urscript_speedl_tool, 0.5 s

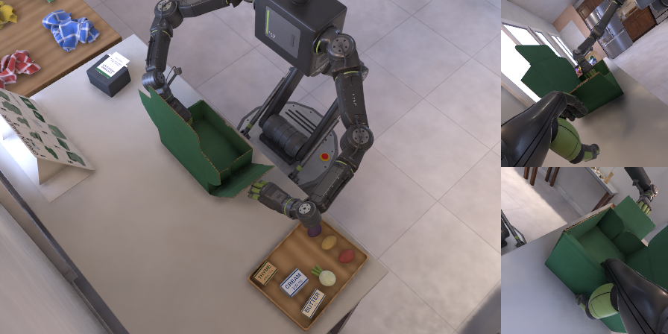R -231 1709 1163, -1 100 -2, 78 0 -62, 2, tips 17 39 123, 20 57 125, 4 55 124, -11 52 120, -27 56 108. L 67 1635 831, -33 90 28, 68 44 -59, 57, tips 15 -11 125, 21 -83 125, 4 -83 125, -13 -84 121, -27 -85 109. Base. Camera 2506, 1 87 50, 100 -1 0

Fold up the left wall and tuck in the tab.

speedl(in_tool([0.000, 0.000, 0.000, 0.00, 0.00, 0.00]), a=5) # right
rq_move(255) # right
set_thumb([0.000, 0.000, 0.000]) # right
set_index([0.000, 0.000, 0.000]) # right
set_middle([0.000, 0.000, 0.000]) # right
set_ring([0.000, 0.000, 0.000]) # right
set_little([0.000, 0.000, 0.000]) # right
speedl(in_tool([0.007, -0.088, -0.028, 0.00, 0.05, 0.11]), a=5) # left
rq_move(101) # left
set_thumb([0.000, 0.000, 0.000]) # left
set_index([0.000, 0.000, 0.000]) # left
set_middle([0.000, 0.000, 0.000]) # left
set_ring([0.000, 0.000, 0.000]) # left
set_little([0.000, 0.000, 0.000]) # left
set_base([0.000, 0.000, 0.000])
